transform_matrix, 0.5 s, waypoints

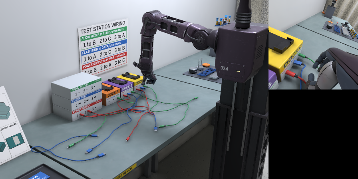R -55 -593 916, 1 -39 -92, -100 6 -4, 7, tips 15 26 90, 15 54 91, 6 37 62, -8 34 56, -18 33 50. Base. Camera 1486 545 1642, -73 -58 -37, -62 78 1
matrix: -0.066 -0.998 0.012 -0.055 -0.921 0.056 -0.385 -0.593 0.384 -0.036 -0.923 0.916; gripper: 0.007; thumb: 0.015 0.026 0.090; index: 0.015 0.054 0.091; middle: 0.006 0.037 0.062; ring: -0.008 0.034 0.056; little: -0.018 0.033 0.050
base: 0.000 0.000 0.000

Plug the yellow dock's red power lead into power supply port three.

matrix: -0.067 -0.998 0.011 -0.056 -0.922 0.058 -0.383 -0.583 0.381 -0.036 -0.924 0.931; thumb: 0.015 0.025 0.091; index: 0.014 0.054 0.091
